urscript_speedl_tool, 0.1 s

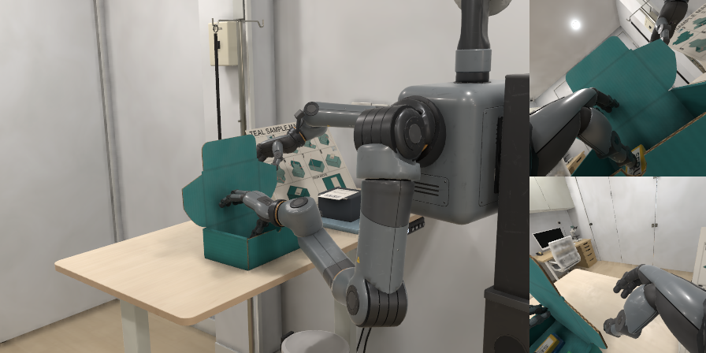R -22 334 1661, -36 70 -61, -86 0 51, 50, tips 16 13 124, 27 80 125, 6 80 124, -16 80 121. L -66 420 1443, -53 68 51, 50 74 -46, 92, tips 17 3 125, 29 -105 124, 6 -107 125, -18 -107 121. Base. Camera 1392, -1 21 98, 100 3 0

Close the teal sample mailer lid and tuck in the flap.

speedl(in_tool([0.000, 0.000, 0.000, 0.00, 0.00, 0.00]), a=5) # right
rq_move(120) # right
set_thumb([0.000, 0.000, 0.000]) # right
set_index([0.000, 0.000, 0.000]) # right
set_middle([0.000, 0.000, 0.000]) # right
set_ring([0.000, 0.000, 0.000]) # right
speedl(in_tool([0.000, 0.000, 0.000, 0.00, 0.00, 0.00]), a=5) # left
rq_move(0) # left
set_thumb([0.003, 0.014, -0.007]) # left
set_index([0.000, 0.000, 0.000]) # left
set_middle([0.000, 0.000, 0.000]) # left
set_ring([0.000, 0.000, 0.000]) # left
set_base([0.000, 0.000, 0.00])
